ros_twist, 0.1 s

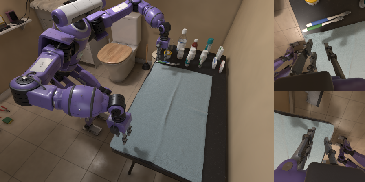R 595 -409 101, 2 -1 -100, -100 0 -2, 38. L 593 349 100, 3 0 -100, 100 0 3, 38. Camera 811 -735 833, -26 64 -72, 93 38 0

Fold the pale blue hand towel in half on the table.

right_twist: {linear: {x: -0.174, y: -0.049, z: -0.035}, angular: {x: 0.00, y: 0.00, z: 0.00}}
right_gripper: {position: 0.038}
left_twist: {linear: {x: -0.180, y: 0.041, z: -0.032}, angular: {x: 0.05, y: 0.02, z: -0.06}}
left_gripper: {position: 0.038}
